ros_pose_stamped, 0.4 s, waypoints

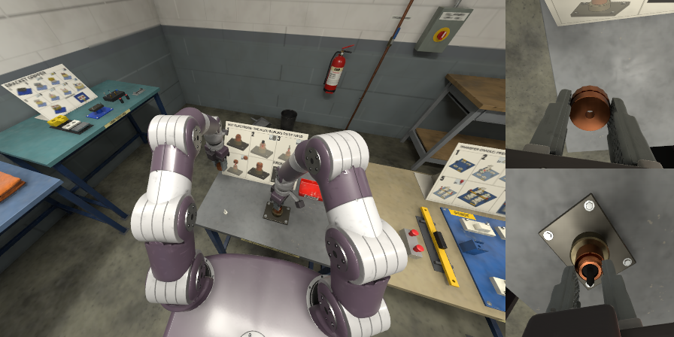R 400 -56 90, 1 0 -100, 84 -55 0, 26. L 517 231 179, 0 -1 -100, -41 -91 0, 39. Base. Camera 20 11 771, 64 9 -76, 13 -99 0
right_pose: {position: {x: 0.3996, y: -0.0563, z: 0.0898}, orientation: {x: 0.880, y: 0.475, z: 0.003, w: 0.001}}
right_gripper: {position: 0.0264}
left_pose: {position: {x: 0.5167, y: 0.2310, z: 0.1790}, orientation: {x: 0.977, y: -0.211, z: 0.003, w: 0.002}}
left_gripper: {position: 0.0389}
base: {forward: 0.0000, left: 0.0000, turn_left: 0.000}

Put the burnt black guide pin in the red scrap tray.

right_pose: {position: {x: 0.3992, y: -0.0565, z: 0.0870}, orientation: {x: 0.880, y: 0.474, z: 0.003, w: 0.000}}
right_gripper: {position: 0.0004}
left_pose: {position: {x: 0.5166, y: 0.2308, z: 0.1795}, orientation: {x: 0.977, y: -0.211, z: 0.003, w: 0.002}}
left_gripper: {position: 0.0263}
